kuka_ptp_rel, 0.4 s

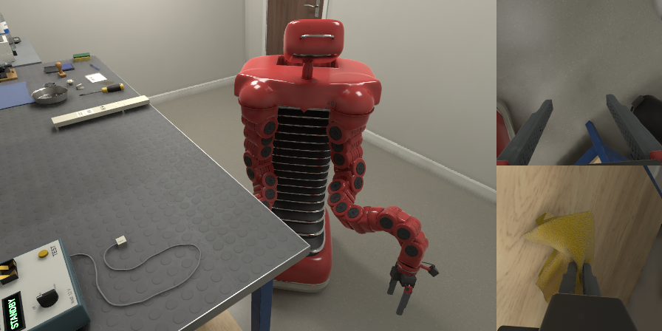R joints 46 1 -22 25 -28 -23 -118, 557 -402 357, 50 -27 -82, 73 -38 57, 9. L joints 49 9 -31 26 -53 -39 -142, 542 370 473, 24 -7 -97, 97 7 23, 80. Torso joints 312. Camera 1235 -33 1496, -80 -13 -58, -16 99 0

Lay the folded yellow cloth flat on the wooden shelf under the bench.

R: PTP_REL {A1 6.63, A2 2.20, A3 2.10, A4 -5.41, A5 3.83, A6 4.77, A7 4.73}
R: GRIP(2.5)
